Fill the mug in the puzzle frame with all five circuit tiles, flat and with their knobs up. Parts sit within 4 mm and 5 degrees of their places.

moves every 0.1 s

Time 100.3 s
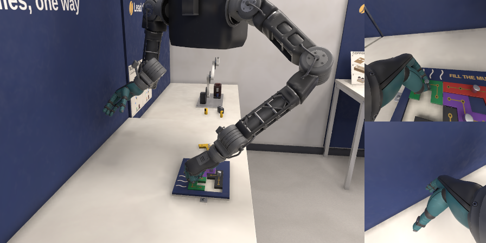C520 R431588528459567438432523569096t515488623i521606624m504606625r487607622e456577624 L507639484489592537595499533004t515468624i516443626m506455564r490458557e605541491

Lt500498500i500502500
Lt500501500i500499500
Lt500503500i500497500
Lt500505499i500495499
Lt500508499i499490499m500499503r500501504
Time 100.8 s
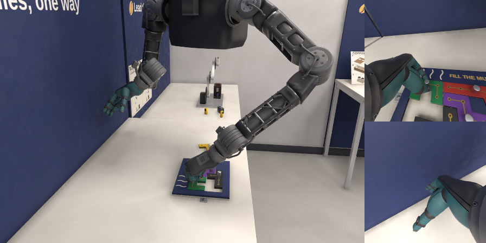C520 R431588528459567438432523569096t515488623i521606624m504606625r487607622e456577624 L507639484488592537595499533010t515472624i516439626m506455564r490458557e605541491

Lt500504500i499492500m500501507r500501505
Lt500501500i499495500m500501505r500501506
Lm500500503r500501505
L500494500m500500502
L500488500i500501500
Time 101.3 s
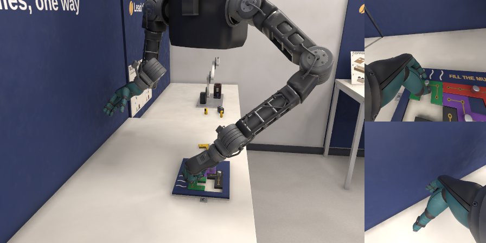C520 R431588528459567438432523569096t515488623i521606624m504606625r487607622e456577624 L507637484488592537594499533015t515474624i515432625m506456571r490460565e605540491

L501483502m500500502r500500501
L502482507500501500500m500500502
L504487517500503500500m500500502
L507494528500505500500
L510499541500507500500m500500502
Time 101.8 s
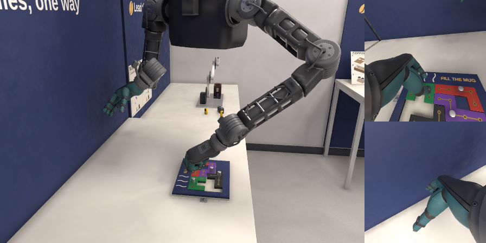C520 R431588528459567438432523569096t515488623i521606624m504606625r487607622e456577624 L509631492490592538596499528015t514474624i515433625m506456573r490460566e609535490

L512500548500509500500
L513500552500510500500
L513500552500510500500
L513500553501509500500
L513500553501509500500
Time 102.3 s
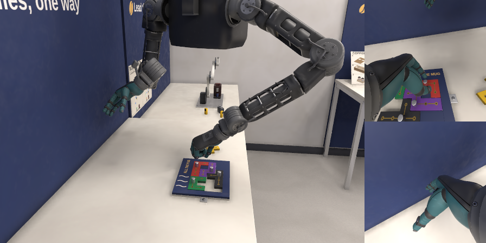C520 R431588528460567438432523569096t515488623i521606624m504606625r487607622e456577624 L517632518496592539599499512015t514474624i515433625m507456574r490460566e614534493

L513500553500510500500
L513500552500510501500
L513500552500510501500
L513500552500509500500
L513500552500509500500
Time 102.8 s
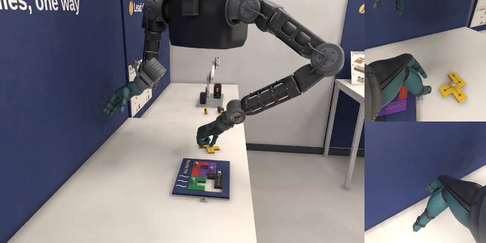C520 R431588528460567438432523569096t515488623i521606624m504606625r487607622e456577624 L524632545502592538600499495015t514474624i515433625m507456574r490460566e618537500

L512502549500509500500
L510504541500508500500
L508505530500506500500
L504505518
L502505508
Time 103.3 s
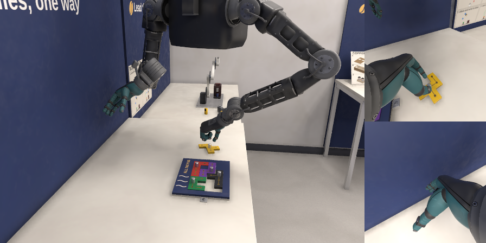C520 R431588528459567438432523569096t515488623i521606624m504606625r487607622e456577624 L529634561506592538599500485015t515474624i515433625m507456574r490460566e620542506

hold
hold
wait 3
L501500500
hold
hold
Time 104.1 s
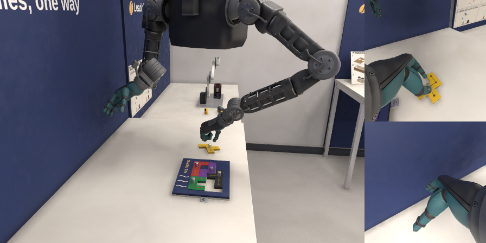C520 R431588528459567438432523569096t515488623i521606624m504606625r487607622e456577624 L529634561506592538599500485015t514474624i515433625m507456574r490460566e620543507

hold
L500504500500501500500
L500509500
L500512500501501500500
L500513500
L500512500
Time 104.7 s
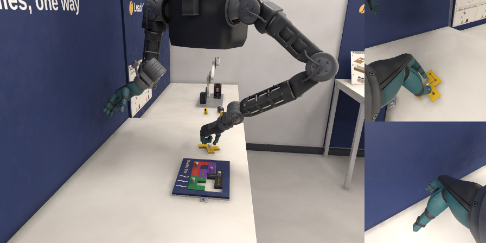C520 R431588528459567438432523569096t515488623i521606624m504606625r487607622e456577624 L529638561507592539599500484015t514474624i515433625m507456574r490460566e618545506

L499509500
hold
hold
L501500500
Lt500496500i500505500
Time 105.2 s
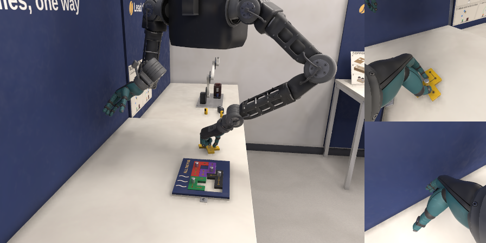C520 R431588528459567438432523569096t515488623i521606624m504606625r487607622e456577624 L529641561506592539599500484014t515474624i515433625m507456574r490460566e617546506

hold
Li500506500
Lt500497501i500506500
Lt501497501i501506500
Lt501496500i501506500
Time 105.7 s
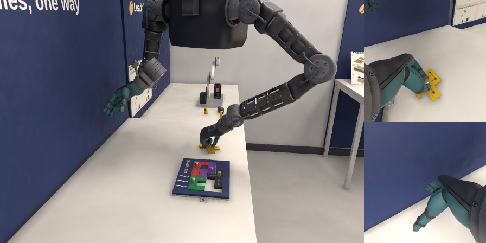C520 R431588528459567438432523569096t515488623i521606624m504606625r487607622e456577624 L529641561506592539599500484005t515469625i516442626m506456575r490460566e617546507

Lt500494500
Lt500495499i500504499m500500499
Lt500491497i501508496m500500497r500500497
Lt501492497
L500497500t501490497i502510497m500500497r500500497
L500492500m500500497r500500497
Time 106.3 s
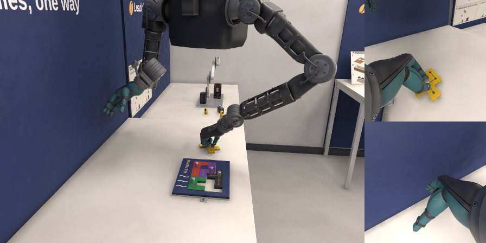C520 R431588528459567438432523569096t515488623i521606624m504606625r487607622e456577624 L529640561506592539599500484003t515467624i516443625m507456572r490460563e617546506

L500486500m500500497
L500480500m500500497r500500497
L499482500
L500490500m500500497r500499498
hold
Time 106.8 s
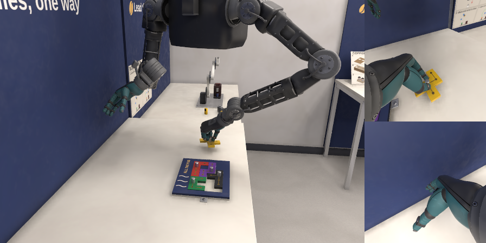C520 R431588528459567438432523569096t515488623i521606624m504606625r487607622e456577624 L529633561507592538599500484003t515467624i516443626m507456567r490460559e620542506

hold
Lm500500498r500499499
L499498499500501500500
L499495497500504500500
L499492493500508500500
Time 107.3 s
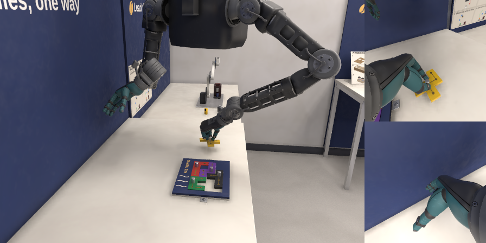C520 R431588528459567438432523569096t515488623i521606624m504606625r487607622e456577624 L529632560508592538598500480003t515467624i516443626m507456564r490458558e619542505

L499491489500513500500
L498492486500516500500
L498495485501519500500
L498498485501520500500
L497500485501520500500
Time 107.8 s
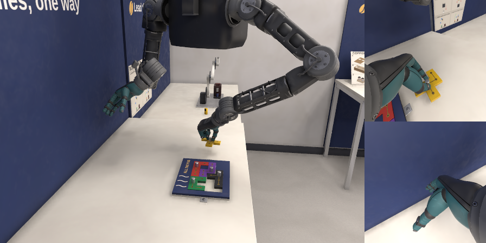C520 R431588528459567438432523569096t515488623i521606624m504606625r487607622e456577624 L529629553519592534588500452003t515467624i516443626m507456564r490458558e611539494

L497500485500520500500
L498500484500520500500
L498500484500520500500
L498500484500520499500
L497500485500520499500t502491498r500499499
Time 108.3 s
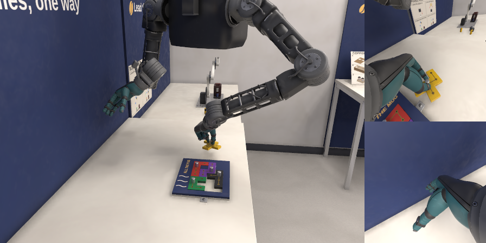C520 R431588528459567438432523570096t515488623i521606624m504606625r487607622e456577624 L528629545530592526566500425003t515467624i516443626m507456564r490458558e602542489

L498500485500520499500
L498500485501520500500
L498500485501520500500
L498500485500520500500e477503492
L499500485499520499500
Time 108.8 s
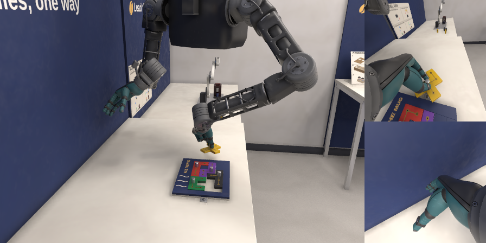C520 R431588528459567438432523570096t515488623i521606624m504606625r487607622e456577624 L527629537537592514535501406003t515467625i516443626m507456564r490457557e592545486

L499500484499520499500
L498500485500519499500
L498499486500519500500
L499500485500520500500
L499500485500520499500
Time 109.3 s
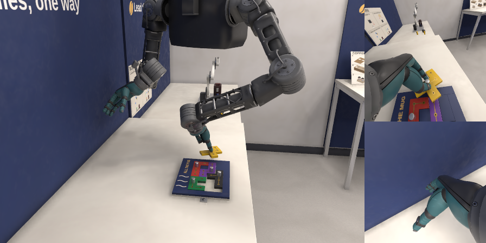C520 R431588528459567438432523570096t515488623i521606624m504606625r487607622e456577624 L527630528540592501501500400003t515467625i516443626m507456564r490457557e581546484

L498500485500520499500
L498499485500520500500
L500500486500520500500
L500500485499520500500
L499500486499520499500
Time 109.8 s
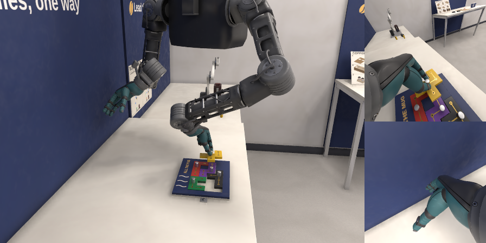C520 R431588528459567438432523569096t515488623i521606624m504606625r487607622e456577624 L526629520538592486467500406003t515467625i516443626m507456564r490457557e572547483

L499499485499520499500
L499500485500520499500
L500500485500520500500
L500500486500520500500e486495495
L500500485500520500500
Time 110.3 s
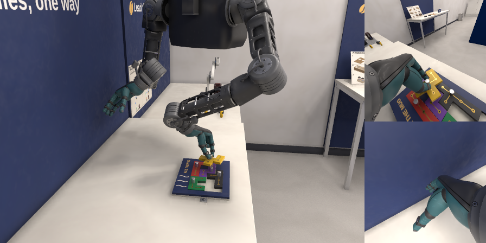C520 R431588528459567438432523570096t515488623i521606624m504606625r487607622e456577624 L525629512532591474436500423003t515467625i516443626m507456564r490457557e564545481

L500500484499520500500
L500499485499519500500
L500499485500519500500
L500500485500520499500
L500500485499520499500t503490498i501510497
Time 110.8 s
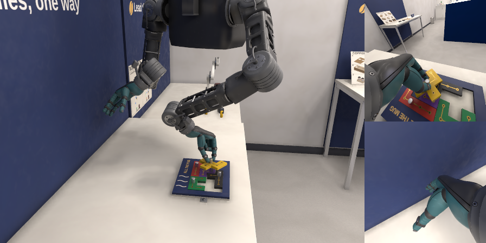C520 R431588528459567438432523569096t515488623i521606624m504606625r487607622e456578624 L525629504521591464413500450003t515467625i516443626m507456564r490457557e560543480

L499500485499520500500
L500500485500520500500
L500500484500520500500t501492497i501509497
L501500484500520500500t499494498i501507498m500500501r500501501
L500499484499520500500m500500502r500501502
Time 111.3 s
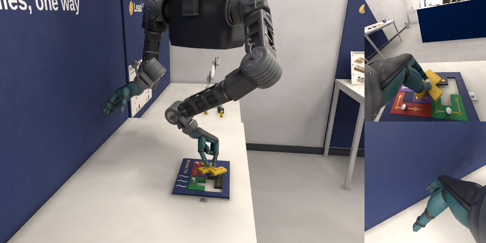C520 R431588528459567438432523569096t515488623i521606624m504606625r487607622e456578624 L524629496507591459401500483003t516468625i516443626m507456565r490458557e558540478

L501500484499520500500m500500503r500501503
L500500484499519500500
L501500484500519500500
L500499484500520500500
L501499484500520500500
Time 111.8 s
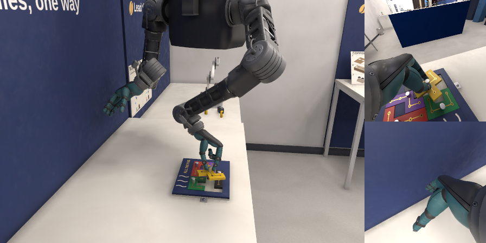C520 R431588528459567438432523569096t515488623i521606624m504606625r487607622e456578624 L523629488493591459402500518003t516468625i516443626m507456567r490458560e559535475

L500500486500517500500
L500502489499513500500
L500506493499509500500
L501510496500505500500
L500512499
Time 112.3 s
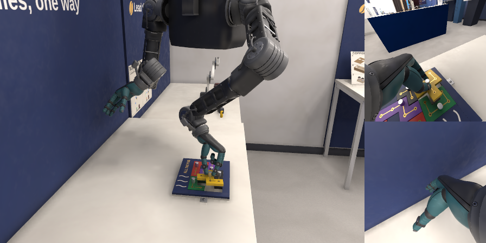C520 R431588528459567438432523569096t515488623i521606624m504606625r487607622e456578624 L523632483485591460406500535003t516468625i516443626m507456567r490458560e560532474

L500512500
L500509500
L500504500
hold
hold
L500500500499503500500
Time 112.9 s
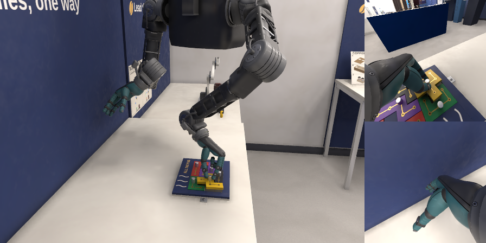C520 R431588528459567438432523569096t515488623i521606624m504606625r487607622e456578624 L523635483485591460406500535003t516468625i516443626m507456567r490458560e559534475

L500501500499505499500
L500501500498506498500
L500501499498506497500
L500501500498506497500
L500502500498505498500t499494499m500500501
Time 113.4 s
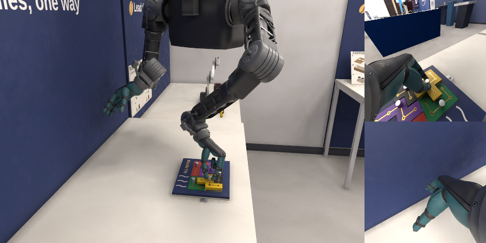C520 R431588528459567438432523569096t515488623i521606624m504606625r487607622e456578624 L523636483485590459410505544003t516468625i516443626m507456567r490458560e557535475

L500502500499503499500
L500503500
L500503500
L500504500
L500505500
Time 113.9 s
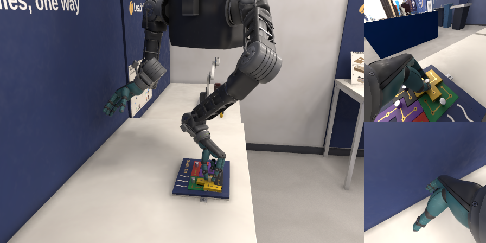C520 R431588528459567438432523569096t515488623i521606624m504606625r487607622e456578624 L523637483484590459412506546003t515467625i516443626m507456568r490458560e556535476

L501506500
L501505500
L501506500t499493498i501509497
Lm500500499
Lt499492498i502510497m500500498r500500499
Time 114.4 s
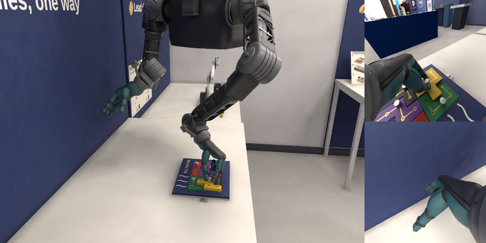C520 R431588528459567438432523569096t515488623i521606624m504606625r487607622e456577624 L523638483484590459412505546003t516467625i516443626m507456568r490458560e556536476

L501506500i502511497r500500498
Lm500500498
Lt499491497m500500498r500499498
Li501510496
L499500500
L499494500
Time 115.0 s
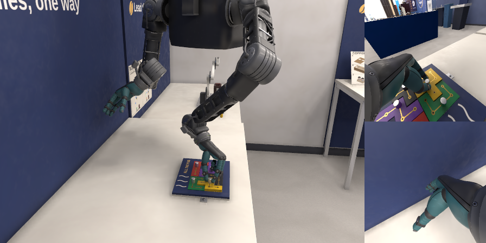C520 R431588528459567438432523569096t515488623i521606624m504606625r487607622e456578624 L523638483484590459412506546003t515468625i516444626m507456565r490457557e556536476

L499491500502500500500
L500491499504499500500
L500494499505499501500t500492498i501509497
Lt501493499i501507498m500500501r500501501
Lm500500502r500501502
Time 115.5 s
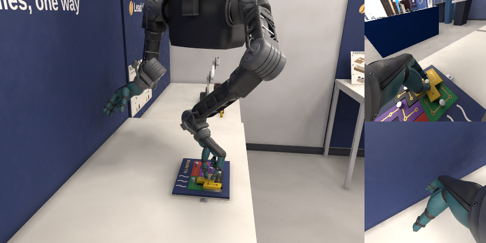C520 R431588528459567438432523569096t515488623i521606624m504606625r487607622e456578624 L523635483484592463411503546004t514468625i516444626m507456565r490458557e558533474

hold
Li501507498m500500502r500500502
L500500500500499500500
L500500500500497501500
L500501500501495502500
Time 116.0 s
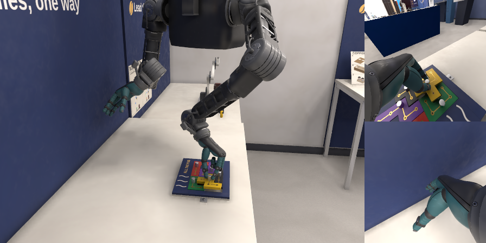C520 R431588528459567438432523569096t515488623i521606624m504606625r487607622e456578624 L523635483484592463410502543003t514468625i516443626m507456568r490458560e559533474

L501501500501494502500
L501501500501494502500
L500501500501495502500
L499502499501496501500
L500502499500498501500
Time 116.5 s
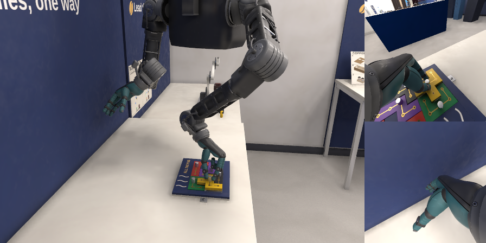C520 R431588528459567438432523569096t515488623i521606624m504606625r487607622e456578624 L523636483485592463406499535003t514468625i516443626m507456568r490458560e560534474

L500503500
L500504501
L500505500
L500504500
L501504500
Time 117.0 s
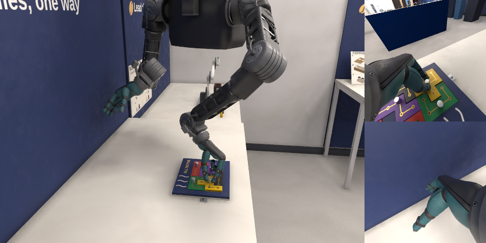C520 R431588528459567438432523569096t515488623i521606624m504606625r487607622e456578624 L523638483484592463406498535003t514468625i516443626m507456568r490458560e560535475

L500504500
L500503500
hold
Lt502493498
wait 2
Lt501496499i501503499
Lt499500500i500500501
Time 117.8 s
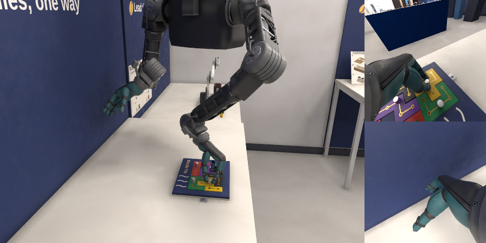C520 R431588528459567438432523569096t515488623i521606624m504606625r487607622e456578624 L523639483484592463406498535004t515468625i516443626m507456568r490458560e559535475

Lt500502500i500498500
Lt500504500i499496499
Lt500510500i499489498m500500502r500501502
L500501500t501507500m500501504r500501504
Lt501502499i500492499m500500502r500501504
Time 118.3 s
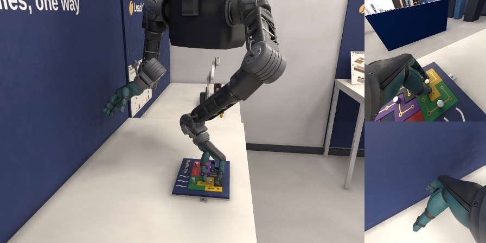C520 R431588528459567438432523569096t515488623i521606624m504606625r487607622e456578624 L523639483484592463406498535018t515477625i515432625m507456571r490459563e559535475

Lt501498499i500499500m499500502r500501503
L500495500m499500502r500500502
L500487500t500499500
L501475501t500499500m500500502r500500501e505484492
L502464503m500500502
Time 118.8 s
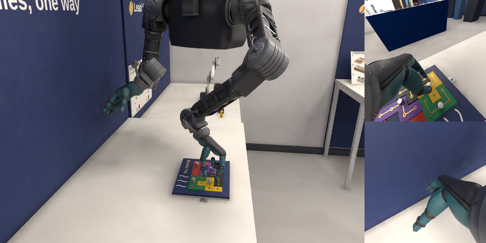C520 R431588528459567438432523569096t515488623i521606624m504606625r487607622e456578624 L523632484484592463406498535015t515474624i515432626m506457573r490460566e560532474

L505457507
L508455512
L510460516
L511469517
L509480514
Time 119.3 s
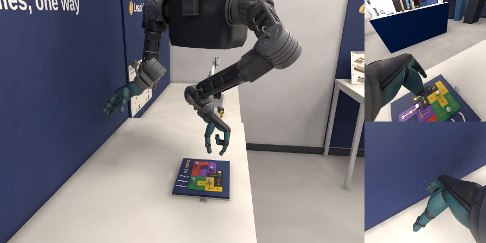C520 R431588528460567438432523569096t515488623i521606624m504606625r487607622e456577624 L528613490484592463406498535014t515474624i515432626m506457574r490460566e567523470

L505491508
hold
hold
hold
hold
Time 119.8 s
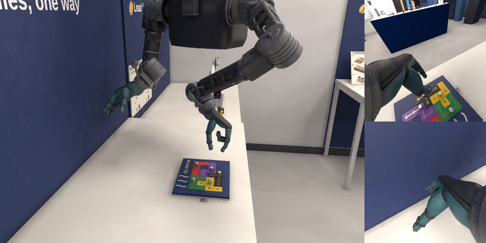C520 R431588528459567438432523569096t515488623i521606624m504606625r487607622e456577624 L529612491484592463406498535014t515474624i515432626m506457574r490460566e568523470

hold
hold
hold
hold
hold
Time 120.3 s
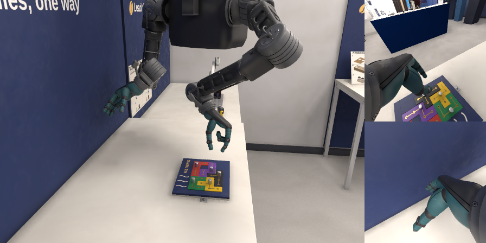C520 R431588528459567438432523569096t515488623i521606624m504606625r487607622e456577624 L529612491484592463406498535014t515474624i515432626m506457574r490460566e568523470

done
